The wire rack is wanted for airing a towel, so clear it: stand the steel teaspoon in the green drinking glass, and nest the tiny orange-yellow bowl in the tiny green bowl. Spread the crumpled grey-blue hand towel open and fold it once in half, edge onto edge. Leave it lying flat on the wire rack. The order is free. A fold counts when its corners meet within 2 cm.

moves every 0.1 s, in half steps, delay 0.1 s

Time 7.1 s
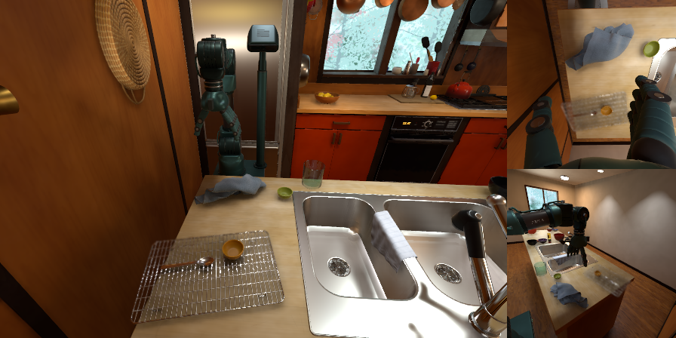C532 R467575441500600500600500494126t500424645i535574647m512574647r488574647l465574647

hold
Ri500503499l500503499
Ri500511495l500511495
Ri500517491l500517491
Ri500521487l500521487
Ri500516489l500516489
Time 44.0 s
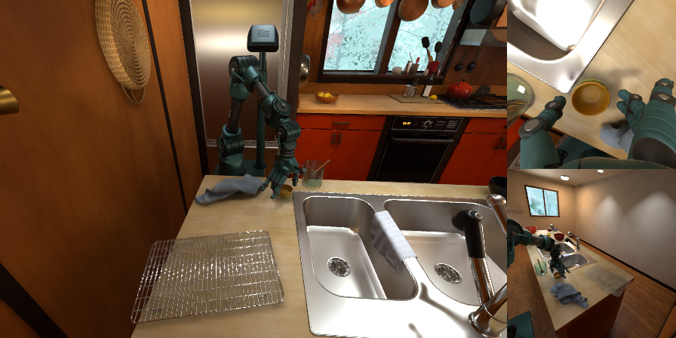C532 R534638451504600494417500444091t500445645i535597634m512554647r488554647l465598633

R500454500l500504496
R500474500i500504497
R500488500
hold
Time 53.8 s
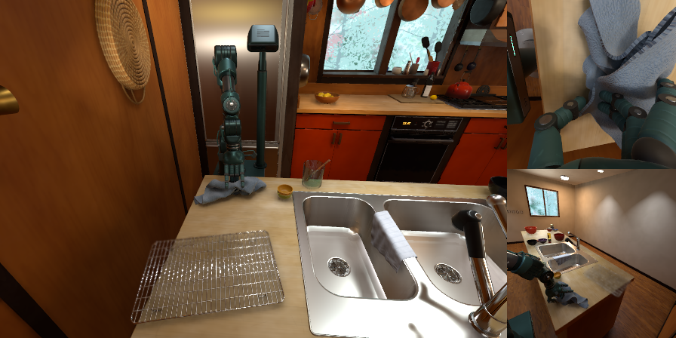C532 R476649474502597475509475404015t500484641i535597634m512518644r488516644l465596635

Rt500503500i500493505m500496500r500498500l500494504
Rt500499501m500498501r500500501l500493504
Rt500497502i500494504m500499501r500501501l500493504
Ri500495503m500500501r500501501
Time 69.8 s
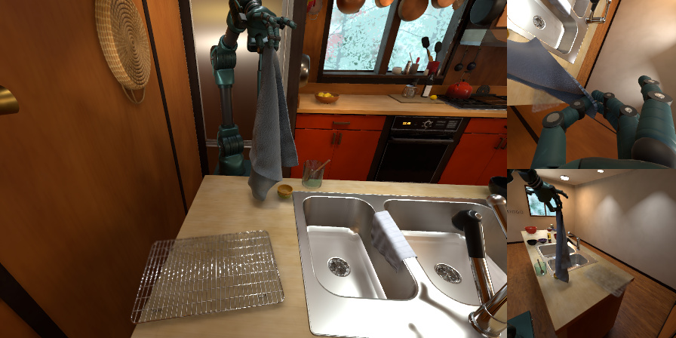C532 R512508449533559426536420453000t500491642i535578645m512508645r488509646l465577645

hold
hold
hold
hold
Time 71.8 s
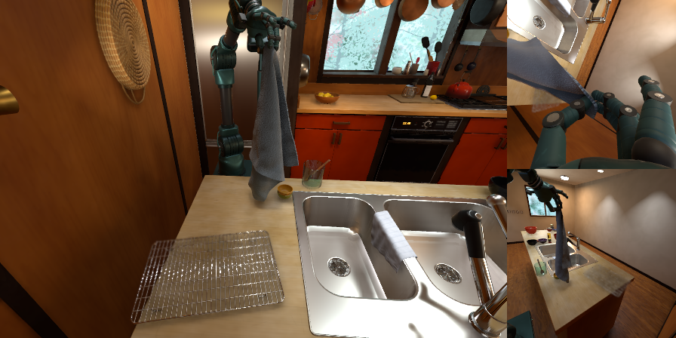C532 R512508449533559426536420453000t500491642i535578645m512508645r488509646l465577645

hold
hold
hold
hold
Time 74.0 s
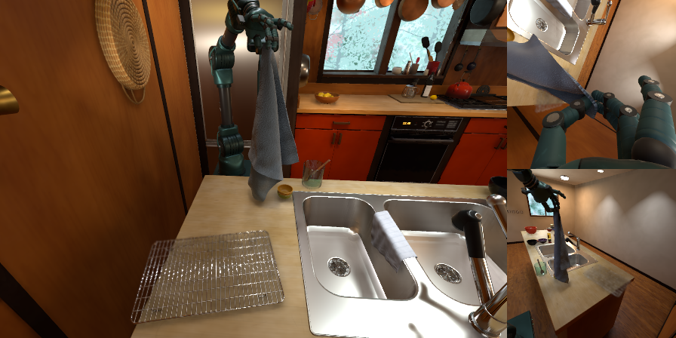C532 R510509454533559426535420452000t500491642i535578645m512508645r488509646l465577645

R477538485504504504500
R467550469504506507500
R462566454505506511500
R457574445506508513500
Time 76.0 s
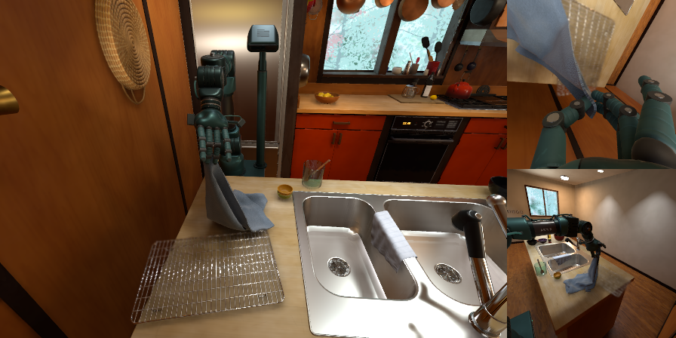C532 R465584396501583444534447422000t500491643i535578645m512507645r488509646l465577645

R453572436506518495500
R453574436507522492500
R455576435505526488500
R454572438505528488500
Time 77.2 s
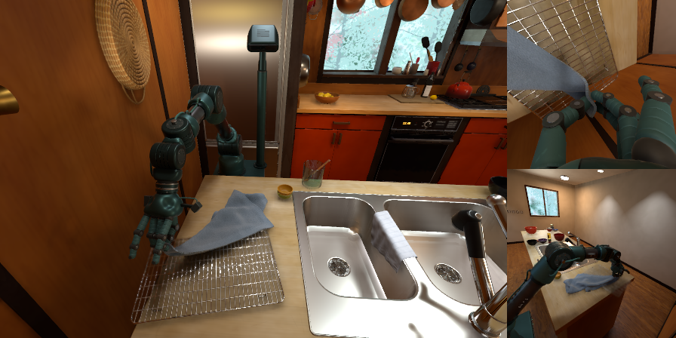C532 R435628356493588452468453418000t500491643i535578645m512506645r488509646l465577645

R463538452497524490500
R466532454498520492500
R467528456498520492500
R468528458498518492500
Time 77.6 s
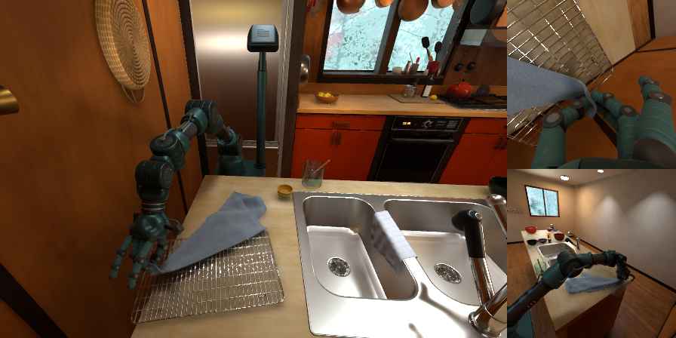C532 R427635346492588453453455424000t500491643i535578645m512506645r488509646l465577645

R472524462496516493500
R477522467497514495500
R484514477498510496500
R488510486499506498500
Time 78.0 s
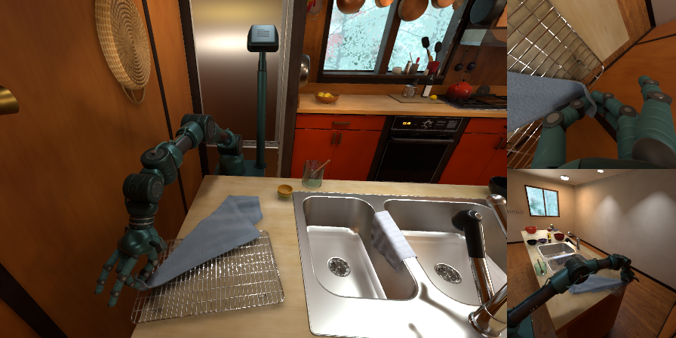C532 R423640339491588453443456430000t500491643i535578645m512506645r488509646l465577645

R494504492497504499500
R498500496
hold
hold
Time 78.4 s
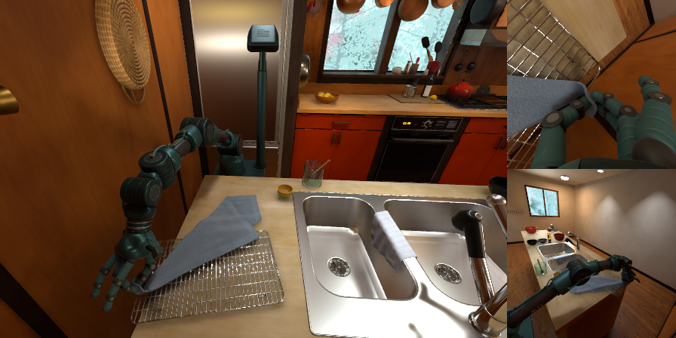C532 R422640338491587452442456431000t500491643i535578645m512506645r488509646l465577645

R500506500
R500512500
R500516500
R500516500
hold
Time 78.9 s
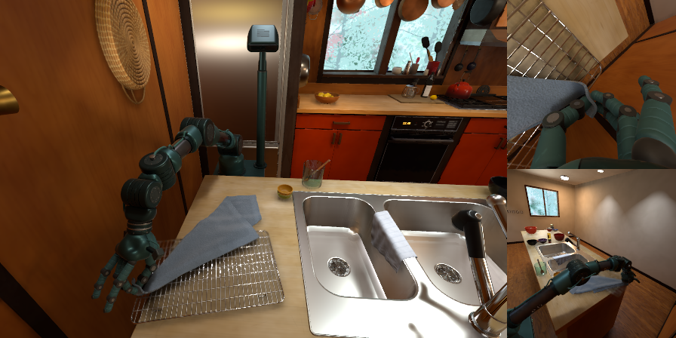C532 R422642338491587452442456431000t500491642i535578645m512506645r488509646l465577645

hold
hold
R500502500502500499500t500507497i500503499m500496498r500493497l500503499
Rt500499500i500512493m500503500r500500499l500512494
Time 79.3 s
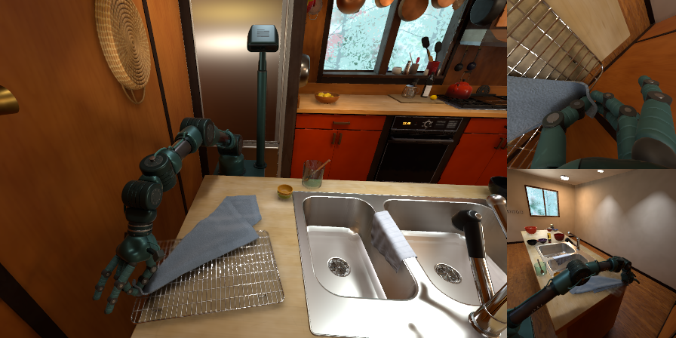C532 R422643338491587452442456431000t500491642i535578645m512507645r488509646l465578645

Rt500491501i500514492m500510501r500507500l500516491
Rt500487502i500518488m500511502r500510501l500517489
Rt500486502i500513491m500510501r500509501l500514490
Rt500491502i500511492m500505501l500510492
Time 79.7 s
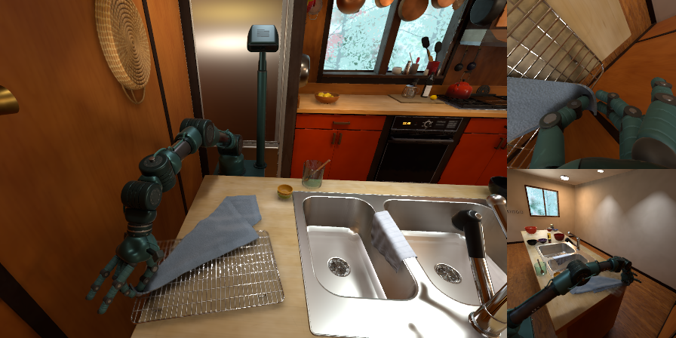C532 R422643338491588453442457431016t500483644i535596634m512517646r488517646l465596634

Rt500495501r500502500l500506495
hold
R498498496t500494500m500503500r500503500
R493490490t500490500m500506500r500506500
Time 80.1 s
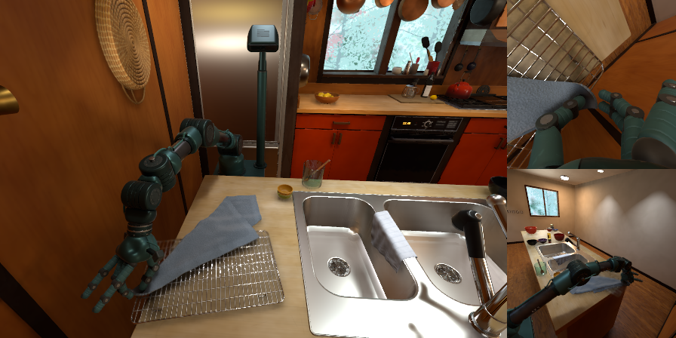C532 R422643338491588453442457431023t500479644i535602630m512520647r488520647l465602629

R488476486t500489500m500506500r500506500
R488460484t500492500
R489444487t500498500
R495440494m500501500r500501500
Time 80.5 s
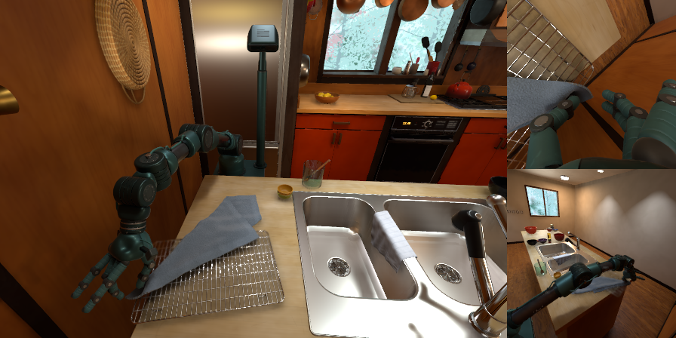C532 R419635335491588453442457431037t500470644i535602630m512525647r488525647l465602629

R500442500
R504458503
R504474503t500501500
hold
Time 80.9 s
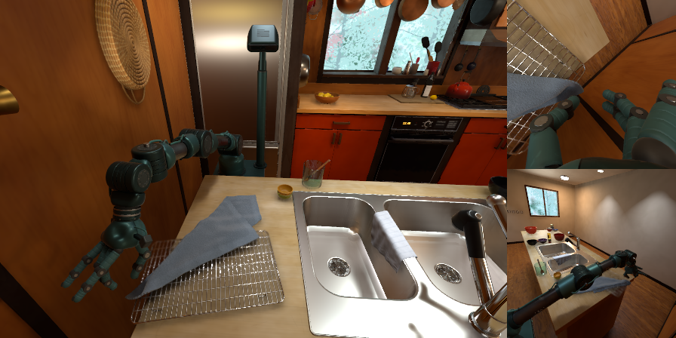C532 R420626335491588452442457431037t500471644i535602630m512526647r488526647l465602629

hold
hold
R510502506501504497500
R523502515503508496500
R545502529507514492500
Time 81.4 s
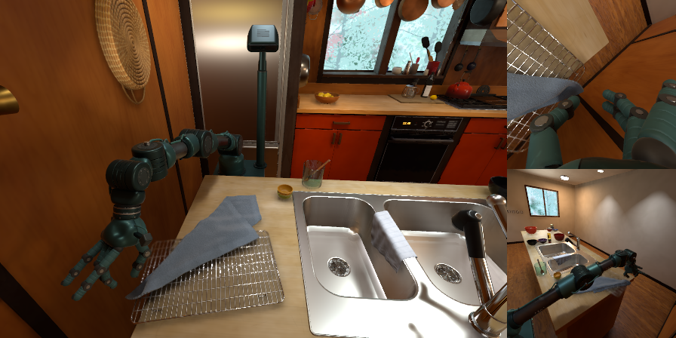C532 R421626336491588453440458432036t500471644i535602630m512526647r488526647l465602629

R562504541510522488500
R581502551513528485500
R595500560514534484500
R602502566517536485500
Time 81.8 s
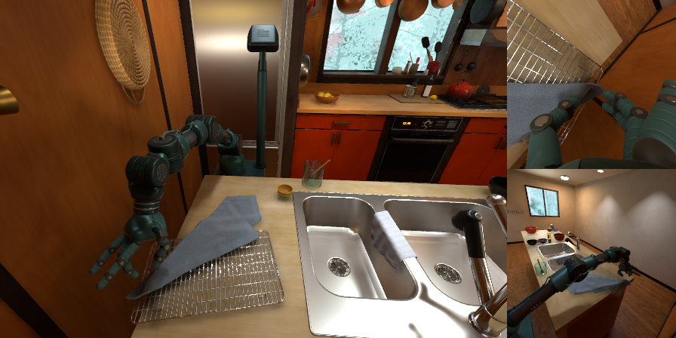C532 R435627345492592461426468441036t500471644i535602630m512526647r488526647l465602629

R600500567518536487500
R599500565519536488500
R603500565518538491500
R603500563517538494500
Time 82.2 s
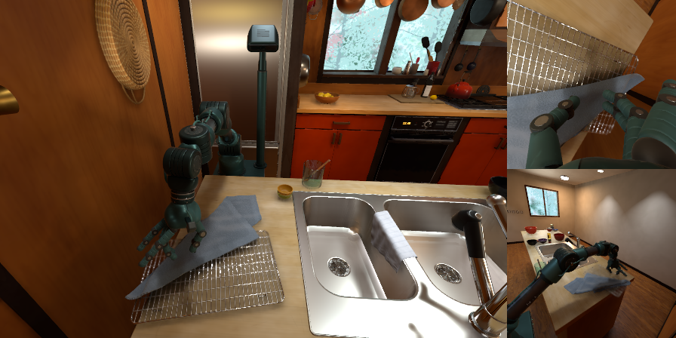C532 R456627359492596474410482460036t500471644i535602630m512526647r488526647l465602629

R603498565516538496500
R602502566516538496500
R599504565515538499500
R597516561516536501500
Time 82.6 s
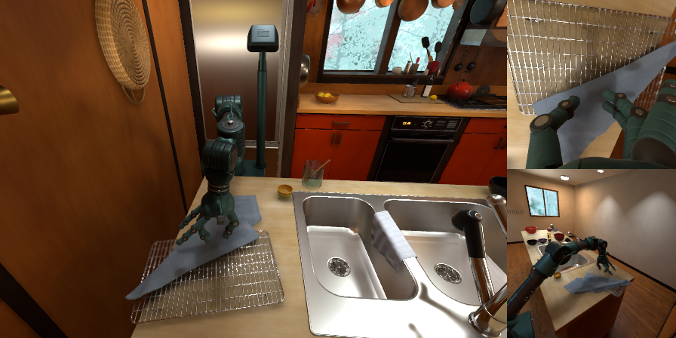C532 R477627373490599487402488485036t500471644i535602630m512526647r488526647l465602629

R594526559514534502500
R578536550513530503500
R563538542509524505500
R545534527506516504500
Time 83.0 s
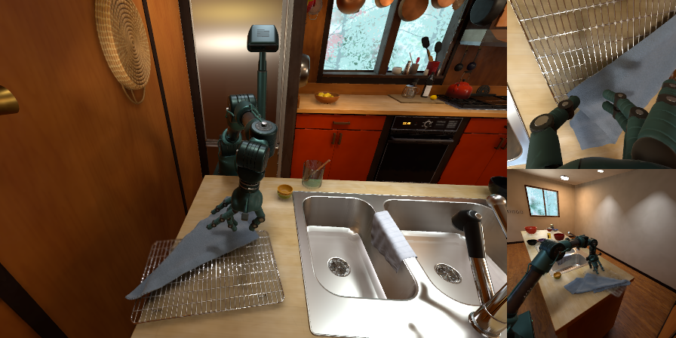C532 R495632385487599498401487507036t500471644i535602630m512526647r488526647l465602629

R527524518505510502500
R513514509503506501500
hold
hold
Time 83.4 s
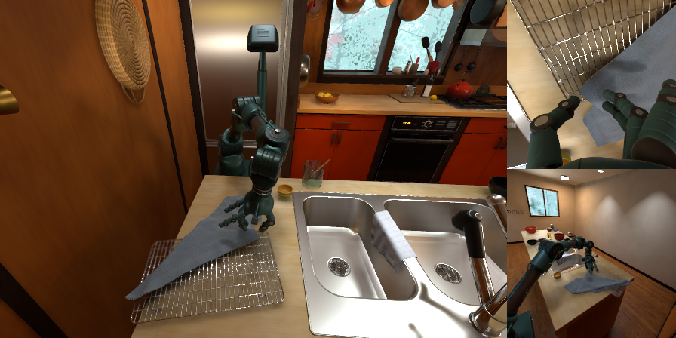C532 R500637388485599502402485514036t500471644i535602630m512526647r488526647l465602629

hold
R504512498
R506526499
R506538499
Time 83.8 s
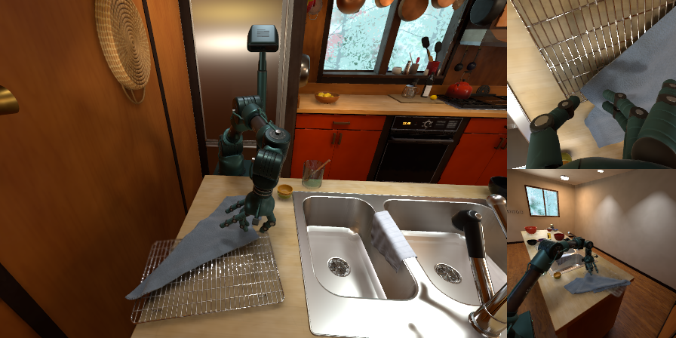C532 R501639388485599502402485514036t500471644i535602630m512526647r488526647l465602629

R504538500
R500532500
R496520500
hold
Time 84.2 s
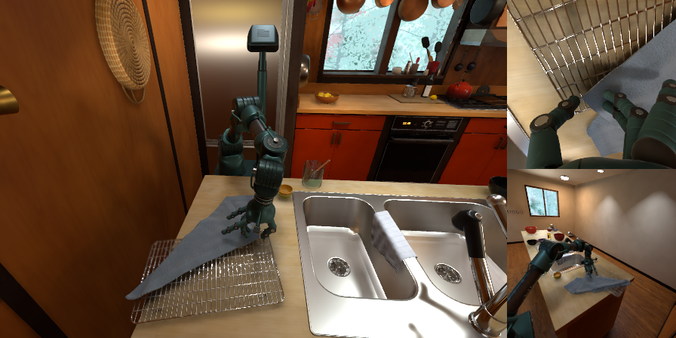C532 R501645388485599502402485514036t500472644i535602630m512526647r488526647l465602629

hold
R498506501
R498506501500500500500
hold
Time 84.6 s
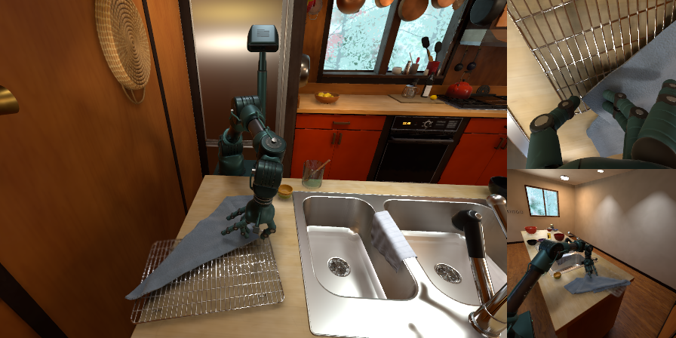C532 R501646388486599502402486514036t500472644i535602630m512526647r488526647l465602629

hold
Rt500501501m500498500r500498500
Rt500504500m500494500r500495500
hold
Rt500505500m500494500r500495500
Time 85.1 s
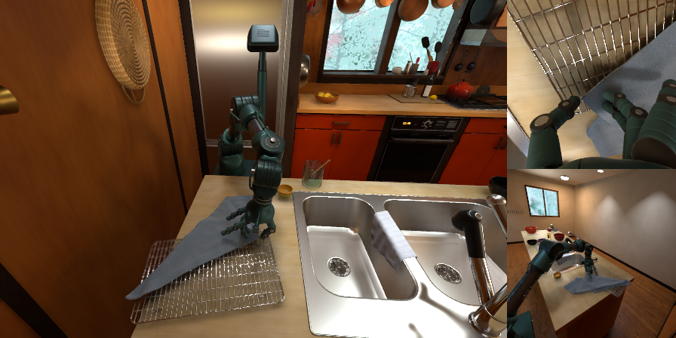C532 R501646388486599502402486514032t500473644i535602630m512522647r488523647l465602629

Rt500505500m500494500r500495500
Rm500494500r500495500
Rt500504500m500494500r500495500
Rt500504501m500494500r500495500
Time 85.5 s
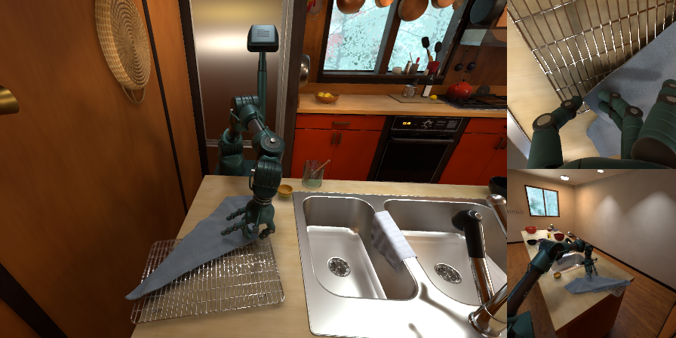C532 R501646388486599502402486514022t500477644i535602630m512516647r488517647l465602629

Rm500494500r500495500
Rt500504501m500494500r500495500
Rt500505500m500494499r500495500
Rt500505500m500494500r500495500
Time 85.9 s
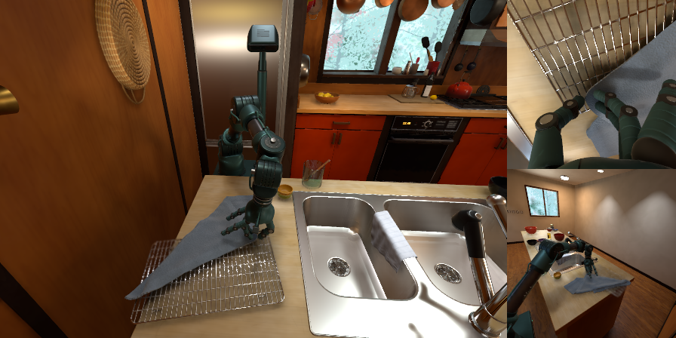C532 R501646388486599502402486514012t500480645i535602630m512509647r488512647l465602629

Rt500505500m500494500r500494500
Rt500505500m500494500r500494500
Rt500505500m500494499r500494499
Rt500505500r500494499
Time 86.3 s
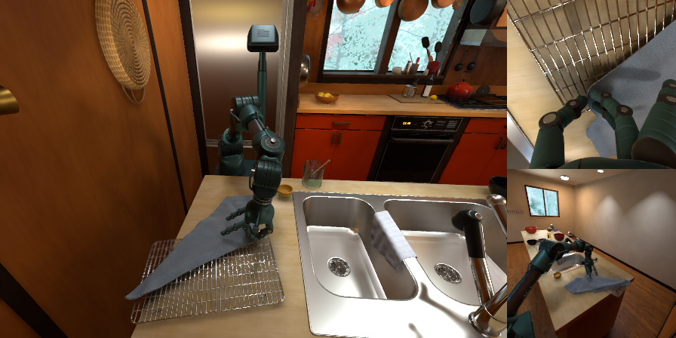C532 R501646388486599502402485514002t500485644i535602630m512503647r488506647l465602629

Rt500505500r500494500
Rt500505500
Rt500506500
Rt500506500r500498499
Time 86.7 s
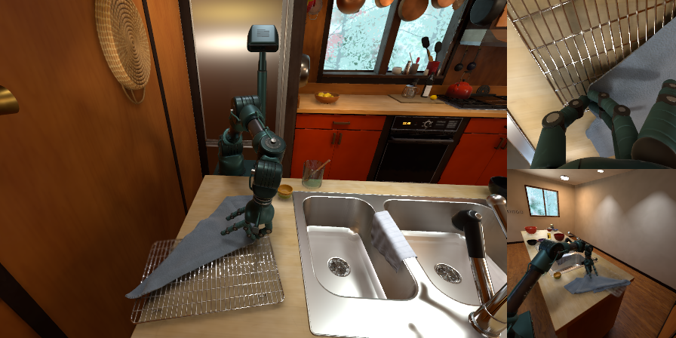C532 R501646388485599502402485514000t500489645i535602630m512501647r488503648l465602629

Rt500506499
Rt500507499
Rt500504498m500498499r500496498
Rt500508496i500498502m500494497r500492496l500497503
Rt500512494i500495505m500490496r500488495l500494505
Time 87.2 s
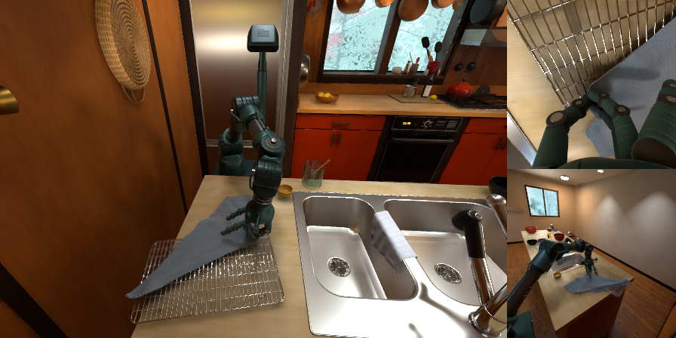C532 R501646388485599502402485514000t500493645i535602630m512501647r488502647l465602630

Rt500513493i500494505m500489495r500487494
Ri500493505r500490495l500494505
R500500500i500494505l500494505
R500494500i500493505l500493505
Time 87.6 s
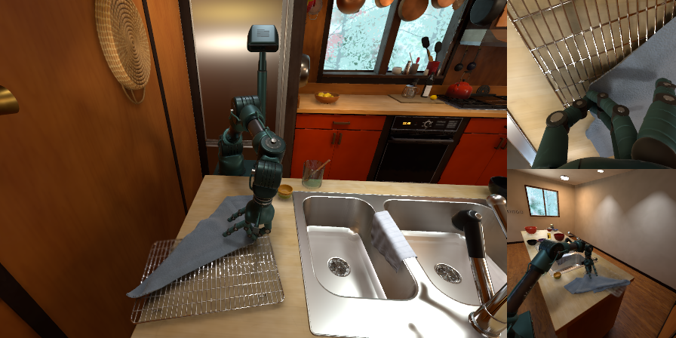C532 R501646388485599502402485514000t500494644i535594636m512500646r488499646l465595636

R496478502i500493504l500494504
R492462502i500495503
R491458500l500495503
R493468499l500495503
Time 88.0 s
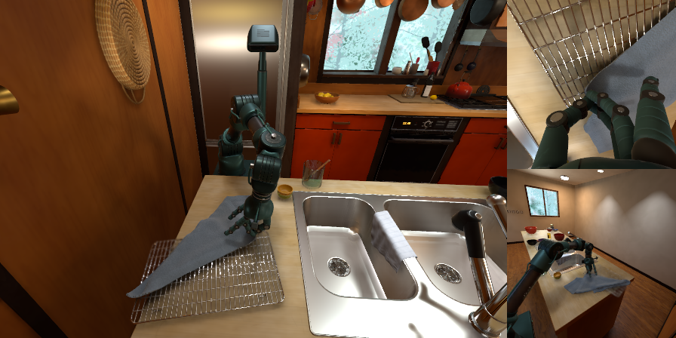C532 R499640388486599502402485514000t500495644i535584643m512500647r488500646l465589640

R496482500l500495503
Rl500496502
hold
Rt500499501i500506496m500504500r500504500l500499500
Ri500512492l500507496
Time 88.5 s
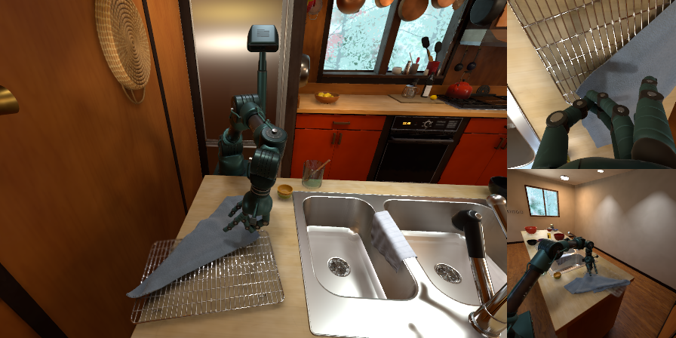C532 R499637388485599502402485514000t500495644i535584643m512500647r488500646l465583643

Rt500498501i500515490m500504500r500504501l500513492
Rt500499500i500514490r500502500l500514491
Rm500501500r500501500l500510493
Rt500499500i500505496
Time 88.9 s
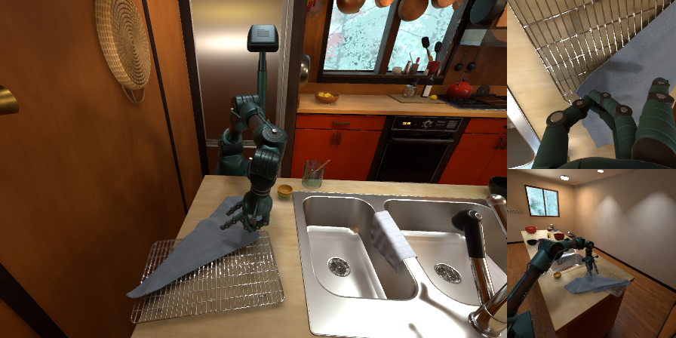C532 R499637388485599502402485514000t500495644i535597634m512504647r488503646l465596635

Rt500500499i500502498m500499500r500500499l500503497
Rl500501499
Ri500499501
Ri500496503m500499499l500501499
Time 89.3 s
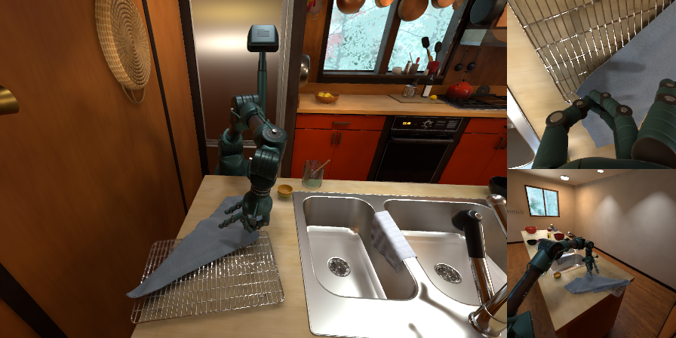C532 R499637388485599502402485514000t500495643i535600632m512503647r488503646l465597634

R498502501500494500500t500498501i500496503m500502500r500502501l500503498
R496504500501486497500t500489502i500499500m500511501r500511502l500504497
R494508501502472495500t500479502i500505496m500521501r500519502
R489512501503454492500t500477501i500507495m500521500r500521501l500504496
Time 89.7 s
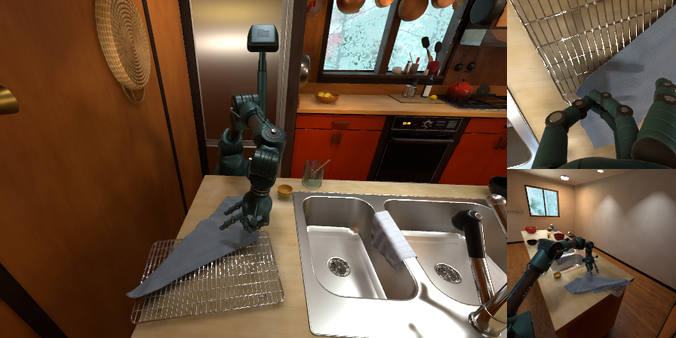C532 R498638388486599501401486507000t500491644i535597634m512509647r488509647l465599633

R487514502504444489500r500515500
R486512503503446487500t500490500l500504496
R489512501501454488500i500501499l500502498
R494508501500470491500
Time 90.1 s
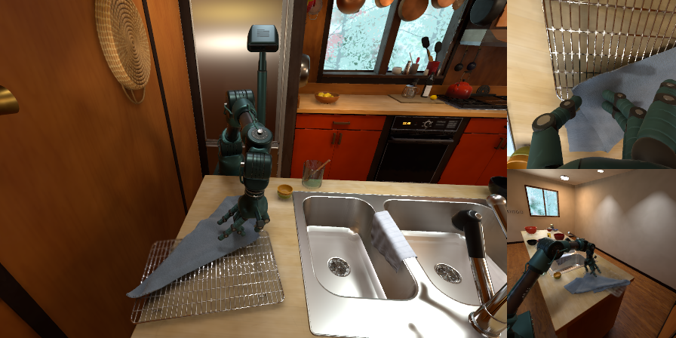C532 R496641389493600499405493469035t500473645i535601630m512526647r488526647l465599633

R496504500501484493500r500499500
R497502499500492496500
R497502499501494497500m500499500l500502498
R498502501499494498500
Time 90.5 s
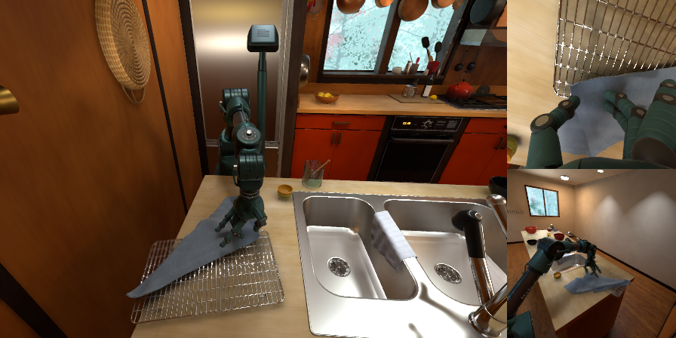C532 R495642389497600499409497458037t500472645i535601630m512527647r488526647l465597634

R498504501499496498500
R498504501500496500500
R498510501
R500516500500498500500
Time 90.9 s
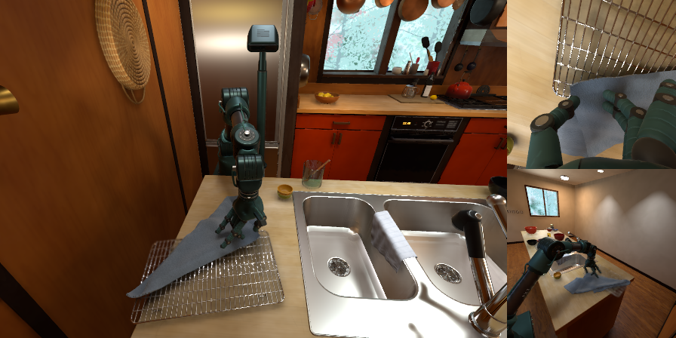C532 R495643389498600499411497455036t500471645i535601630m512526647r488526647l465596635

R500518500
R499516498
R500508500
hold
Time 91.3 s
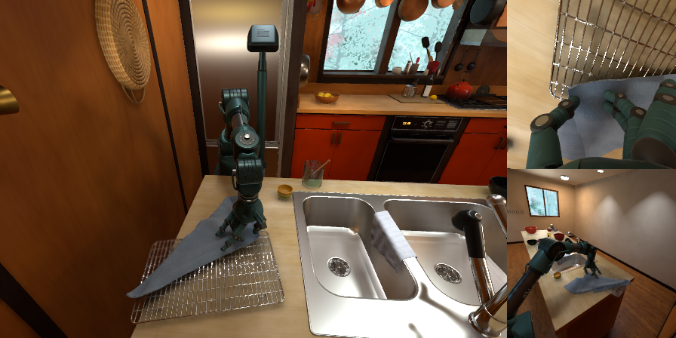C532 R495646389498600499411498455036t500471645i535601630m512526647r488526647l465596635

R500504500r500501500
hold
Rt500500499
Rm500501500r500501500
Rt500504500m500497500r500496500l500507494
Rm500495500r500495500
Rt500504500
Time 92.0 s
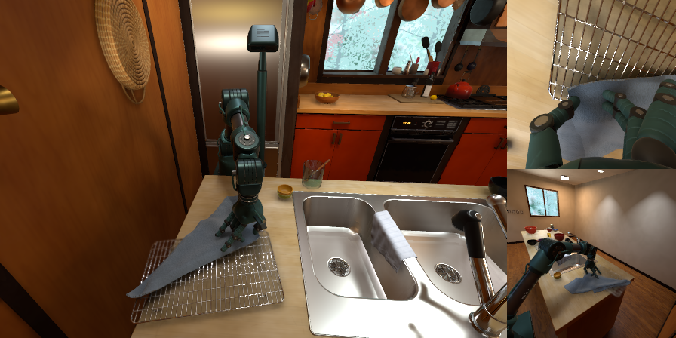C532 R495646389498600499411497455033t500473644i535601630m512524647r488524647l465599633

Rt500505500m500495500r500495500
Rt500505500m500495500r500495500
Rm500495500r500495500
Rt500504500m500495500r500495500
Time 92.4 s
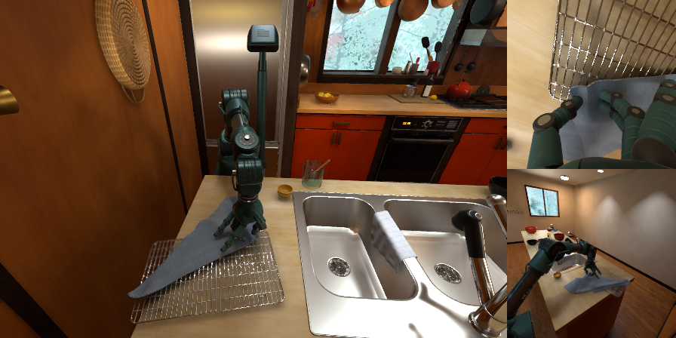C532 R495646389498600499411497455023t500477644i535601630m512518647r488519647l465601631

Rt500504500m500495500r500495500
Rt500504500m500495500r500495500
Rt500504500m500495500r500495500
Rt500504500m500495500r500495500
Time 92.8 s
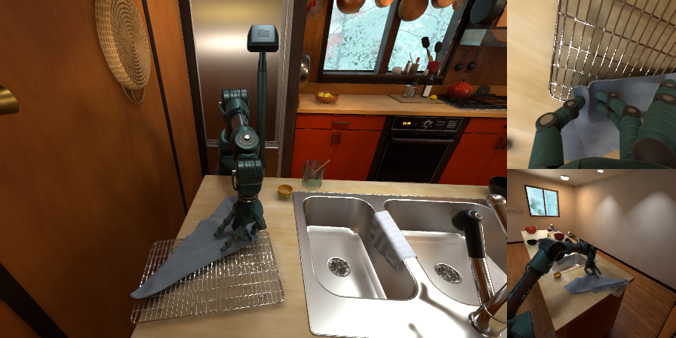C532 R495646389498600499411497455014t500481644i535601630m512513647r488514647l465601631

Rt500504500m500495500r500495500
Rt500504500m500495500r500495500
Rt500504500m500495500r500495500
Rt500504500m500495500r500495500
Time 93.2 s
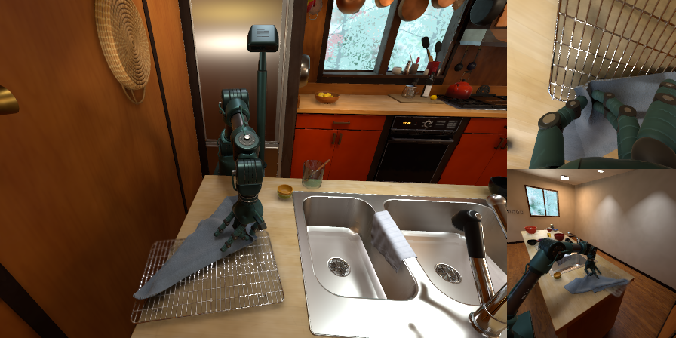C532 R495646389498600499411497455006t500485644i535601630m512507647r488509647l465601631

Rt500504500m500495500r500495500
Rt500505500m500494500r500494500
Rt500501499m500494499r500494499
Rt500502499m500497498r500497499
Rt500508497i500500499m500493496r500494497l500501499
Rt500513495i500497502m500490495r500491496l500498502
Rt500516493i500494505m500487494r500488494l500494505
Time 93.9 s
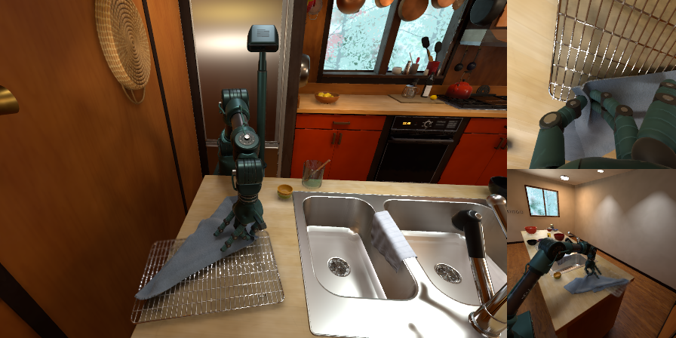C532 R495646389498600499411497455003t500484645i535600632m512505647r488506647l465600631

R501502502t500516494i500494505l500493506
R501498502i500495503r500489495l500493506
R498486501i500496502l500494504
R496470500i500497502l500496503
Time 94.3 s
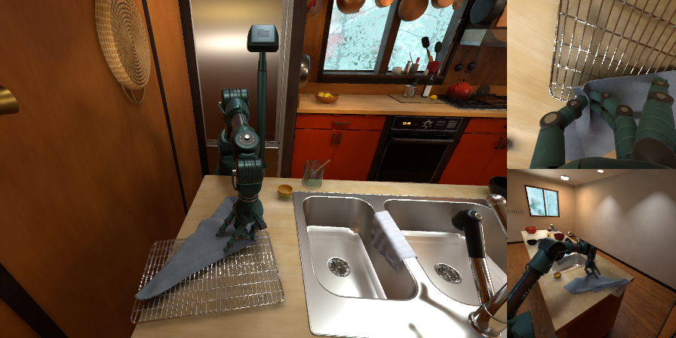C532 R495645389498600499411498455002t500485645i535591639m512505647r488505646l465592638

R493460499i500493504l500496502
R493464499l500496503
R494474501i500495503l500497502
Ri500496502l500497502
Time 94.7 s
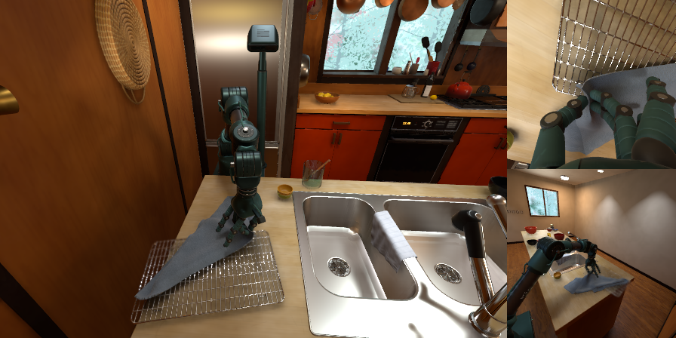C532 R494638389498600499411498455002t500485645i535584642m512505647r488505646l465588641

Rl500501499
hold
Ri500498501
Ri500498501
R497494499i500498501
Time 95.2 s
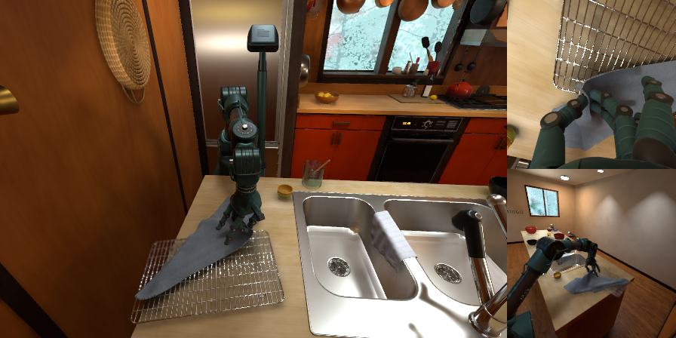C532 R493637389498600499411498455002t500485645i535581644m512505647r488505646l465584643

R495484498499500498500
R488466499495498498500
R481446498492498497500i500499500
R473428495489496496500
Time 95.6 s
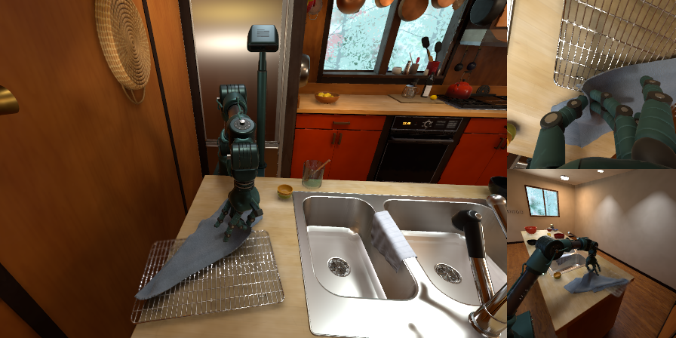C532 R491631389499600496411497454002t500485645i535579645m512505647r488505646l465584643

R465412493487496497500i500499500
R462406490486496498500i500499500
R460406486484498499500
R455412482481498498500
